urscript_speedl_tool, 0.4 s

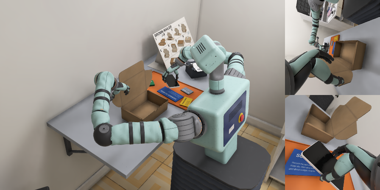R 182 999 1543, -1 100 1, -97 -1 -24, 65, tips 12 0 104, 17 77 105, 3 78 105. L -114 882 1220, -19 90 40, -88 3 -48, 57, tips 12 -4 104, 18 -74 105, 4 -74 105. Base. Camera 1098, 0 59 81, 100 0 0

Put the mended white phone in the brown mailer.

speedl(in_tool([0.117, 0.074, -0.017, 0.00, -0.01, 0.69]), a=5) # right
rq_move(96) # right
set_thumb([0.000, 0.000, 0.000]) # right
set_index([0.000, 0.000, 0.000]) # right
set_middle([0.000, 0.000, 0.000]) # right
speedl(in_tool([0.000, 0.000, 0.000, 0.00, 0.00, 0.00]), a=5) # left
rq_move(74) # left
set_thumb([0.000, 0.000, 0.000]) # left
set_index([0.000, 0.000, 0.000]) # left
set_middle([0.000, 0.000, 0.000]) # left
set_base([0.000, 0.000, 0.000])
